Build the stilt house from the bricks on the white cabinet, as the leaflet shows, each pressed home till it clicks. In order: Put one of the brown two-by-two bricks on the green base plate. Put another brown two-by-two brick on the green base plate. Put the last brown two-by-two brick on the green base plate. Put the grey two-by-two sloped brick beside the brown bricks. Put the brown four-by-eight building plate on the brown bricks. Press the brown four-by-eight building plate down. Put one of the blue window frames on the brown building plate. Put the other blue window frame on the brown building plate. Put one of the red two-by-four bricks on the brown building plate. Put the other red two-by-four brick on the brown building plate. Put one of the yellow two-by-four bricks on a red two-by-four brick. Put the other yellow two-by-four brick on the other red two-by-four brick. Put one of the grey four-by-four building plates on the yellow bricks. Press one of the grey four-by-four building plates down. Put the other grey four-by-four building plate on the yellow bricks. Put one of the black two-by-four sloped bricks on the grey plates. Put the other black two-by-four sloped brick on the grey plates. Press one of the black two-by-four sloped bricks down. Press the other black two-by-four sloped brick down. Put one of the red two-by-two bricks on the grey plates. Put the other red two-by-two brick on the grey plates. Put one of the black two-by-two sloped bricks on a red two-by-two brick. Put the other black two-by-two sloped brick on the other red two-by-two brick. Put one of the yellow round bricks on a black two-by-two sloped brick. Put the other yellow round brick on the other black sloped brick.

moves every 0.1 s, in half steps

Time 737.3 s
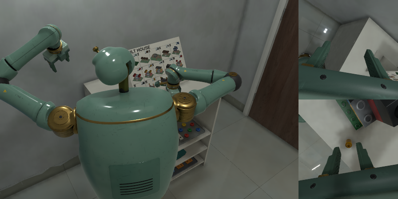C537 R539722526501600500481500598033e605661498 L397654518491590542561471574073e353639454

hold
hold
R498518501500502500500
R499536503
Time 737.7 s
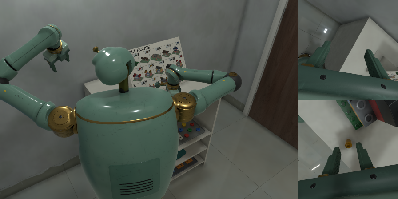C537 R539723526501600500481500598033e605661498 L397654518491590542561471574073e353639454

R500534500
R500518500
R499508498
R500502500
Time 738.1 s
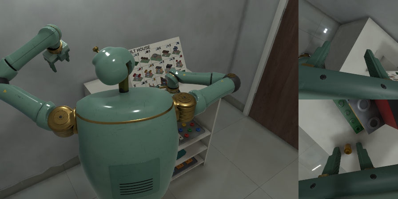C537 R539728526501600500482500598033e604663498 L397654518491590542561471574073e353639454

hold
R500498500502500499466
hold
hold
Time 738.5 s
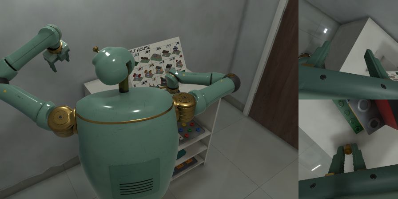C537 R539728526501600500482500598015e604663498 L397654518491590542561471574073e353639454

hold
hold
hold
R500462500503502501500
R498426501507504501500
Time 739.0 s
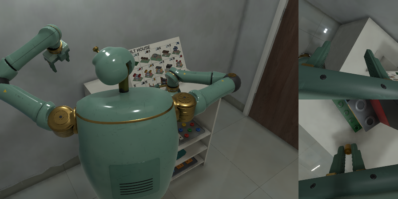C537 R538723527501600502483498598014e604662498 L397654518491590542561471574073e353639454

R493402503511506500500
R484398509510508498500
R469402518512508497500
R452412526512508497500e458448543
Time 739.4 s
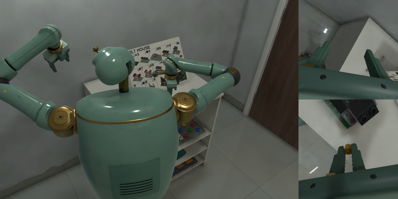C537 R535706529502600509487491599014e602655500 L397654518491590542561471574073e353639454

R435430536513508499500e441452555
R426448540513508499500
R436480533511506500500
R455502522508504499500
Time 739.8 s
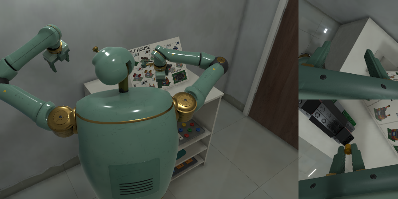C537 R520695537505598518493483598014e590647511 L397654518491590542560471574073e353639454

R479508512
R493504503503502501500
hold
hold
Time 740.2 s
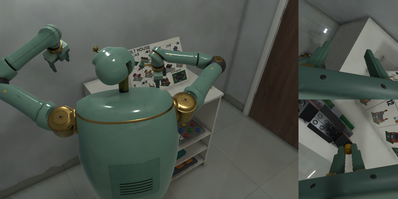C537 R519696538505598519494481598014e587648513 L397654518491590542561471574073e354639454

R500506500
R500512500502498499500
R499512498
R499508498
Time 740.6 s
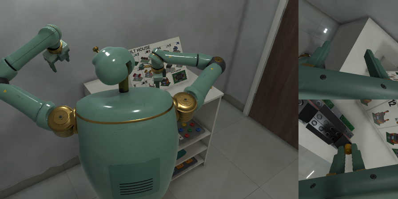C537 R518698538505598520493480598014e587648513 L397654518491590542561471574073e353639454

R499506498
R500504500
R502504504
R502504505
R503504507
